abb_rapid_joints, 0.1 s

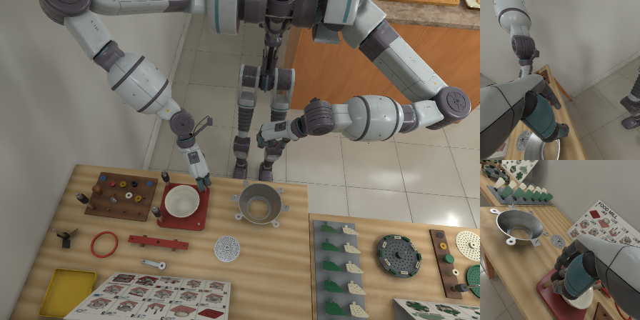R joints -47 129 23 130 21 -32 93, 530 -224 132, -1 0 -100, 91 41 -1, 24, tips 21 36 153, 34 81 155, 9 79 154. L joints 76 52 -75 133 85 -60 -15, 413 23 226, -2 -2 -100, 2 100 -2, 23, tips 21 -28 153, 22 -88 154, 9 -54 93. Torso joints 545. Base. Camera 996 -63 1113, -50 -2 -87, -10 99 3
T_ROB_R: MoveAbsJ [-47.0,128.9,22.5,129.5,21.1,-31.9,93.4], vmax, fine, tool0;
T_ROB_R: g_MoveTo 23.8;
T_ROB_R: Set_thumb [21.3,35.9,152.5];
T_ROB_R: Set_index [33.7,80.7,154.6];
T_ROB_R: Set_middle [8.9,79.4,153.7];
T_ROB_L: MoveAbsJ [76.3,51.8,-75.0,132.9,85.0,-59.6,-14.9], vmax, fine, tool0;
T_ROB_L: g_MoveTo 23.1;
T_ROB_L: Set_thumb [21.5,-27.9,153.0];
T_ROB_L: Set_index [22.1,-88.5,154.2];
T_ROB_L: Set_middle [8.6,-54.3,92.9];
Set_torso [545.2];
Set_base [0.0,0.0,0.0];

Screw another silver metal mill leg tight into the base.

T_ROB_R: MoveAbsJ [-42.8,132.7,15.5,122.8,16.1,-5.8,79.4], vmax, fine, tool0;
T_ROB_R: g_MoveTo 24.9;
T_ROB_R: Set_thumb [21.4,35.5,152.4];
T_ROB_R: Set_index [33.8,80.2,154.6];
T_ROB_R: Set_middle [8.9,79.8,153.7];
T_ROB_L: MoveAbsJ [76.4,51.7,-75.0,132.9,85.0,-59.7,-14.9], vmax, fine, tool0;
T_ROB_L: g_MoveTo 23.3;
T_ROB_L: Set_thumb [21.3,-27.6,153.1];
T_ROB_L: Set_index [21.8,-88.5,154.2];
T_ROB_L: Set_middle [8.5,-54.2,92.6];
Set_base [-0.1,0.2,0.0];
